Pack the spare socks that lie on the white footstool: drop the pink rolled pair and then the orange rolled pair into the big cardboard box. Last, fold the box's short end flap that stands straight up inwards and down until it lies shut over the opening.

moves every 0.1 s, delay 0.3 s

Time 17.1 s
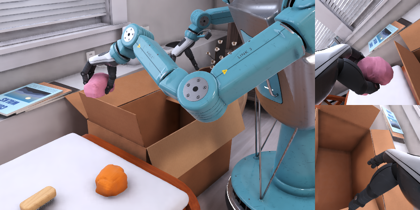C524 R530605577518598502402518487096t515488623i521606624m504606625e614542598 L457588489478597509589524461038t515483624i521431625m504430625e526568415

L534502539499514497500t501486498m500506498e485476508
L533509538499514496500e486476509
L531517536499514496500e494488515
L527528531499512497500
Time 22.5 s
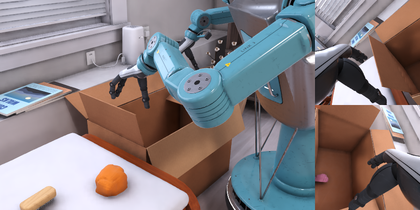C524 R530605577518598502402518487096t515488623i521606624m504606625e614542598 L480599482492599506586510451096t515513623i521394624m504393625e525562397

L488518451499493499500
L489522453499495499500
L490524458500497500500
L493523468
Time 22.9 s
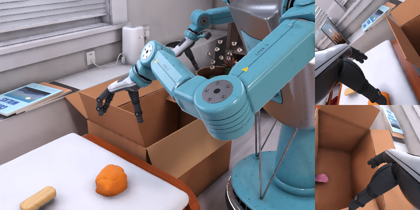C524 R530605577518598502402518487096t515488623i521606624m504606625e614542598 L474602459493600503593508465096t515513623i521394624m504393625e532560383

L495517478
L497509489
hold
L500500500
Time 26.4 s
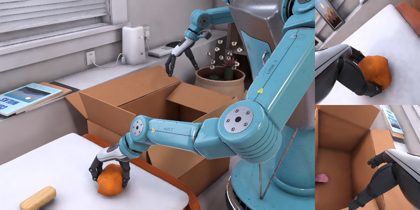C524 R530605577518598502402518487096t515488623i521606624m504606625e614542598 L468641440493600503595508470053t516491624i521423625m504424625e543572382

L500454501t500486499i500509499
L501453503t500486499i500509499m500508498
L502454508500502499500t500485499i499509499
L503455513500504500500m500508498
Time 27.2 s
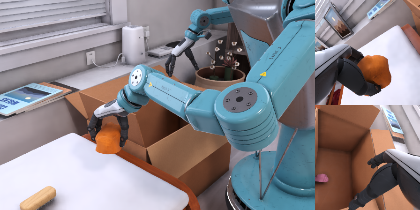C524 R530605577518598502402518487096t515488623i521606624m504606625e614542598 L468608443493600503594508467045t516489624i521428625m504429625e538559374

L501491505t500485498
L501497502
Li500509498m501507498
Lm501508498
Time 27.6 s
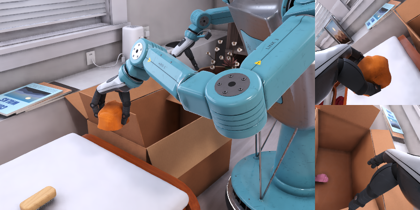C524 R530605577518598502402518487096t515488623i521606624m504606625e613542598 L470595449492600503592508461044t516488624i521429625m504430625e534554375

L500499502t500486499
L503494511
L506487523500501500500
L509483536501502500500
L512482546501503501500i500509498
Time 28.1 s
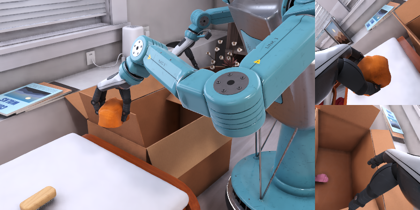C524 R530605577518598502402518487096t515488623i521606624m504606625e614542598 L470594450493600503591508460041t516486624i521430625m504431625e533554376

L513485551500505501500e479497534
L514488552500507501500e480496536
L514493553501509501500e484499537
L514497554501511501500t500485498e487501538
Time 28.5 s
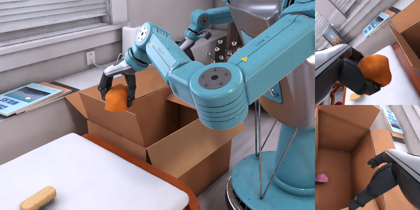C524 R530605577518598502402518487096t515488623i521606624m504606625e614542598 L474588465492600504590509458040t516486624i521430625m505431625e527554385

L514499554501512501500e490501539
L514501554501512501500e493502539
L514507553502511502500m500507498e496503538
L514514551502511502500e498503536
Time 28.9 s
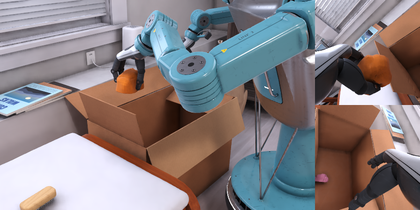C524 R530605577518598502402518487096t515488623i521606624m504606625e613542598 L480584488491599506584510446040t515486624i521431625m505431625e520553401

L512525545501510501500e499500531
L510535538501508501500e503505527
L507545528501506501500e509515522
L505551519e516527517
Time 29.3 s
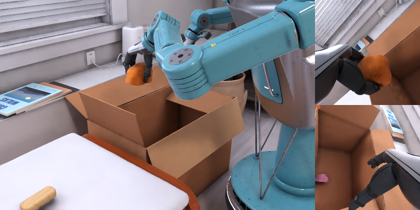C524 R530605577518598502402518487096t515488623i521606624m504606625e613542598 L486587511491599509573513433039t515486624i521431625m505431625e517554418

L503555510501501500500
L502557505501501500500
L501557503
L501556503
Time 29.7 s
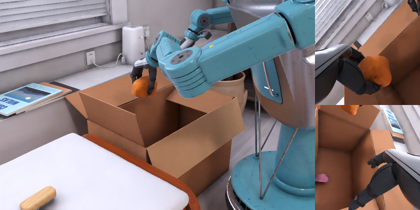C524 R530605577518598502402518487096t515488623i521606624m504606625e614542598 L489605524491599510567514427039t515485624i521431625m505431625e521560429

L501556502
L500552501e524518520
L501541500e523515519
L501529500e516509515
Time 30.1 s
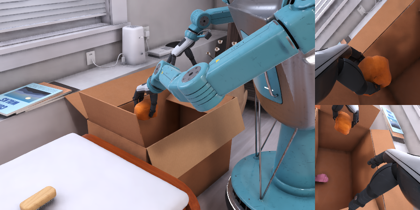C524 R530605577518598502402518487096t515488623i521606624m504606625e614542598 L490629527491599511566514426039t515485624i521431625m505432625e529570434

L500516499
hold
hold
hold
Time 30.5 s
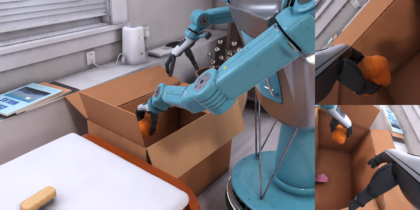C524 R530605577518598502402518487096t515488623i521606624m504606625e614542598 L490647528491599511566514426039t515485624i521431625m505432625e538576443

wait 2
L500499500t500490500i500504501m500502500
Lt500506502i500486503m499485502
L500498500t500520501i500469501m500473502
L500497500t500522498i500469497m500471499
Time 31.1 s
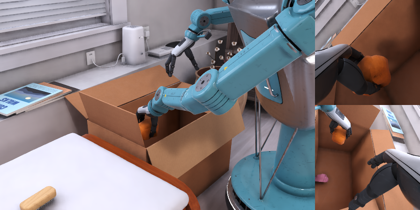C524 R530605577518598502402518487096t515488623i521606624m504606625e614542598 L490648527491599511566514426039t515485624i521431625m505431625e538576443

Lt500520496i500475494m500472496
Lt500511497i500491497m500485497
Lt500504499i500495499m500495499
Lt500499500
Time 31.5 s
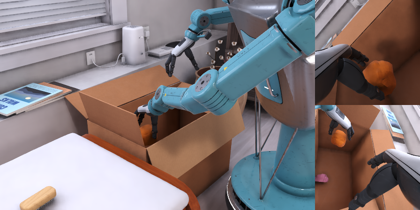C524 R530605577518598502402518487096t515488623i521606624m504606625e614542598 L490648527491599511566514426084t515503625i521402627m504407628e538576442

hold
hold
hold
hold
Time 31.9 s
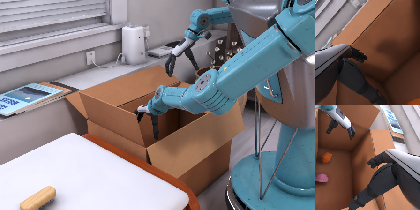C524 R530605577518598502402518487096t515488623i521606624m504606625e614542598 L490647527491599511566514426096t515513623i521394624m504393625e538576442

hold
hold
hold
hold
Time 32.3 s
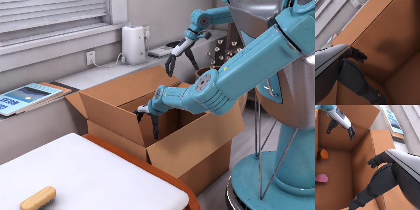C524 R530605577518598502402518487096t515488623i521606624m504606625e614542598 L490647527491599511566514426096t515512623i521394624m504393625e538576442

hold
hold
hold
hold
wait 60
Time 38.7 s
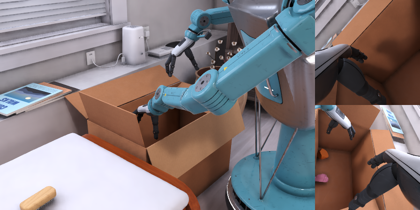C524 R530605577518598502402518487096t515488623i521606624m504606625e614542598 L490647527491599511566514426096t515512623i521394624m504393625e538576442

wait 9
R490499498500499501500 L500488500
R477499496499498502500 L500475500
R465499494499497503500 L499463500
R457498492499496504500 L500454500e484490484
R453498489498496504500 L502449497e483487482
R452497485498495505500 L505450491e484488479
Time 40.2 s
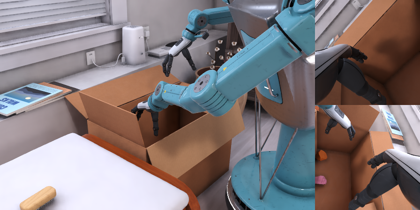C524 R526605577517599502402517486096t515488623i521606624m504606625e609544600 L490644527491599511566514426096t515512623i521394624m504393625e536576440

R454497479499495505500 L509455480e487492472
R457497474499495505500 L513462471e491495466
R465496472498496505500 L516474468e496498465
R472497472498496505500 L516485467e501500466
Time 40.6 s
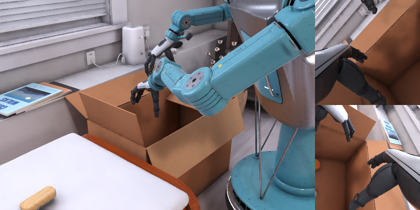C524 R508604573512599501403512480096t515488623i521606624m504606625e588546609 L491624526490599511566515426096t515512623i521394624m504393625e530571431

R477498476498497505500e460477502 L515492469e503501469
R484498482499498503500e485514496 L512496475
R489498483499498502500e499542490 L510498481
R490499481498497502500e498540488 L508498483
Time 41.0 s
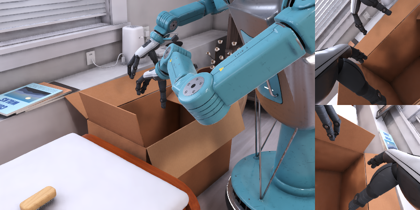C524 R490603561505600500404505473096t515488623i521606624m504606625e565538613 L497609514490599511566515426096t515512623i521394624m504393625e528570416

R490499483499498502500e495530488 L508498483
R491498484499498502500 L508498484
R487498478499497503500 L511498477
R480498467499496504500 L516496464
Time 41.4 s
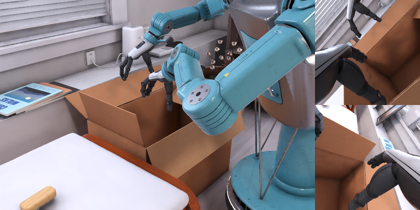C524 R483602552501600498405500469096t515488623i521606624m504606625e560547610 L502607503490599511566515426096t515512623i521394624m504393625e529571407

R475496458499496505500 L520494456
R474496456498495505500 L522494455e518493455
R475496456498495505500 L519495461e517491461
R474496456498495506500 L514496471e515491471
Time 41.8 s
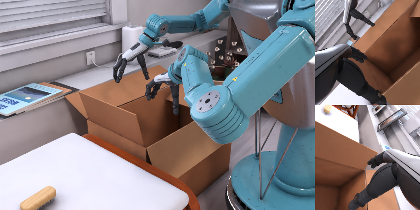C524 R477601542497600497406496465096t515488623i521606624m504606625e553560602 L507606492490599511566515426096t515512623i521394624m504393625e533571396

R475501458498495506500 L509497482
R478512461499496505500
R485526472499497504500
R494537488 L500500500
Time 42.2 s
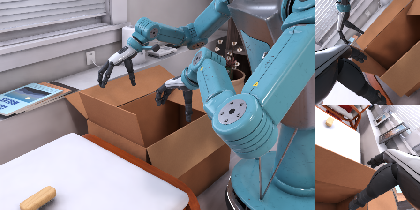C524 R465600522490599494410488458096t515488623i521606624m504606625e540572587 L515603475490599511566515426096t515512623i521394624m504393625e541567379

R501539500499499501500
R503532503
R503520503
hold
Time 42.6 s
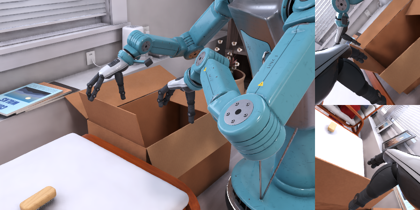C524 R458607510485599492413483454096t515488623i521606624m504606625e536578577 L516603473491599511566514426096t515512623i521394624m504393625e542567377

R500502501
hold
R500500500
hold
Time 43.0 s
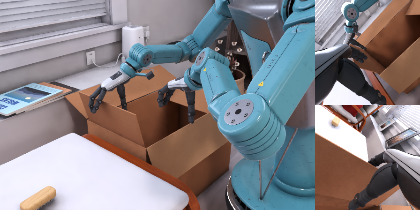C524 R459619511485598492413483454096t515488623i521606624m504606625e540580576 L516603473491599511566514426096t515512623i521394624m504393625e542567377

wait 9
R501500501
R507500508
R515501516
R521501524
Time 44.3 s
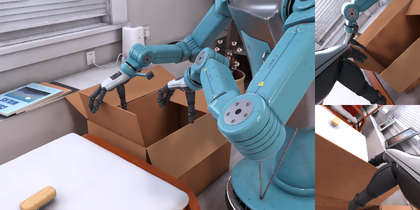C524 R459619511485598492413482454096t515488623i521606624m504606625e540580576 L516603473491599511566514426096t515512623i521394624m504393625e542567377

R525502528
R527503531
R528505531501501499500
R527508530
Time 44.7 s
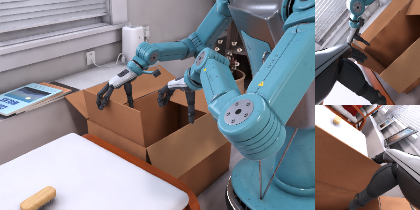C524 R465619517484598491413482454096t515488623i521606624m504606625e546578583 L516603473491599511566514426096t515512623i521394624m504393625e542567377

R526513528500500500500
R524520526
R522525524
R518530520
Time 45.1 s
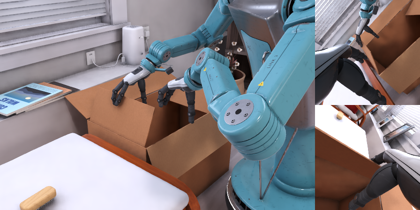C524 R478621532485598492413483455096t515488623i521606624m504607625e558571595 L516603473491599511566514426096t515512623i521394624m504393625e542567377

R514533516m500499500
R510530511
R506525507
R504522504
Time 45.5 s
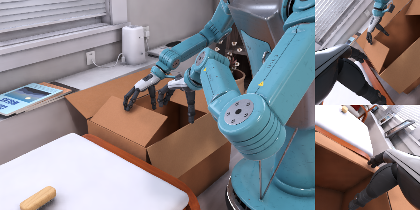C524 R486633542484598492413482454096t515488623i521606624m504607625e567566600 L516603473491599511566514426096t515512623i521394624m504393625e542567377

R502518502
R501511501
hold
hold
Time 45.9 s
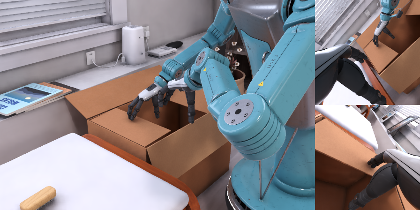C524 R489643544485598492413482454096t515488623i521606624m504607625e570569598 L516603473491599511566514426096t515512623i521394624m504393625e542567377

hold
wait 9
R502491500
R504481499
R506471499
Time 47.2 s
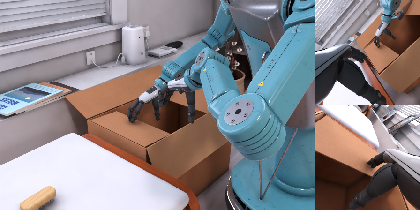C524 R489645545485598492413483454096t515488623i521606624m504606625e570570598 L516603473491599511566514426096t515512623i521394624m504393625e542567377

R508463499
R509458500
R509457500
R509460499e499470516
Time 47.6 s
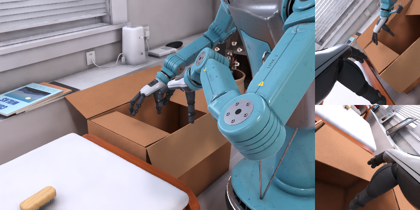C524 R491638544484598492413482455096t515488623i521606624m504606625e572566600 L516603473491599511566514426096t515512623i521394624m504393625e542567377

R508463499
R506471499
R504480499
R502490499
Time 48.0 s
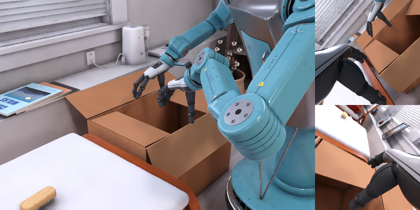C524 R495617544484598492413482454096t515488623i521606624m504606625e573554607 L516603473491599511566514426096t515512623i521394624m504393625e542567377

hold
hold
hold
hold
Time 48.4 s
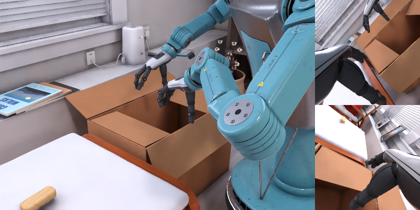C524 R497610544485598492413483454096t515488623i521606624m504606625e573547610 L516603473491599511566514426096t515512623i521394624m504393625e542567377

hold
hold
hold
hold
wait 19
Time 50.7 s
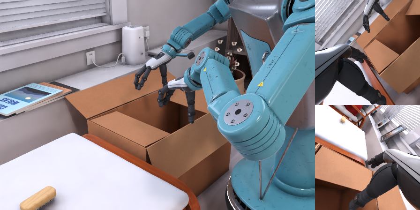C524 R497610544485598492413483454096t515488623i521606624m504606625e573547610 L516603473491599511566514426096t515512623i521394624m504393625e542567377

hold
hold
hold
hold
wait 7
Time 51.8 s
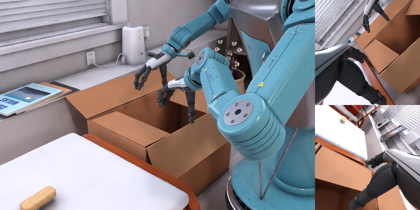C524 R497610544485598492413483454096t515488623i521606624m504606625e573547610 L516603473491599511566514426096t515512623i521394624m504393625e542567377

hold
hold
hold
hold
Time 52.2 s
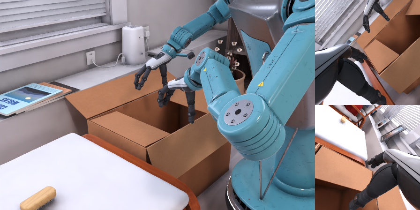C524 R497610544485598492413483454096t515488623i521606624m504606625e573547610 L516603473491599511566514426096t515512623i521394624m504393625e542567377

hold
hold
hold
hold
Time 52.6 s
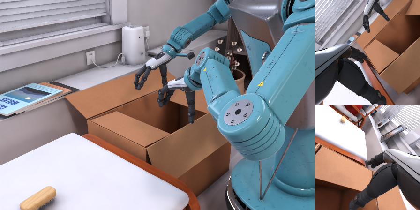C524 R497610544485598492413483454096t515488623i521606624m504606625e573547610 L516603473491599511566514426096t515512623i521394624m504393625e542567377

done
